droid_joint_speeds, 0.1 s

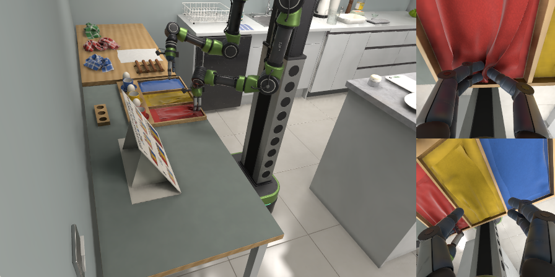R joints 18 -4 115 41 -103 106, 432 -263 952, 0 0 -100, -37 -93 0, 79, tips 0 -49 146, 12 47 147, -12 47 147. L joints -38 -4 94 34 -73 113, 344 -57 823, 0 4 -100, -18 -98 -4, 5, tips 0 11 143, 12 -11 145, -12 -11 145. Torso joints 726. Base. Camera 875 1280 1685, -34 -73 -60, -93 37 8

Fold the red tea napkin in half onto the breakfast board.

[0.00, 0.00, 0.01, 0.00, 0.00, 0.00, 0.37, 0.000, 0.000, 0.000, 0.000, 0.000, 0.000, 0.000, 0.000, 0.000, 0.02, -0.02, 0.02, 0.02, 0.00, -0.03, 1.00, 0.000, -0.029, -0.014, 0.000, 0.023, -0.009, 0.000, 0.027, -0.008, 0.000, 0.000, 0.000, 0.00]
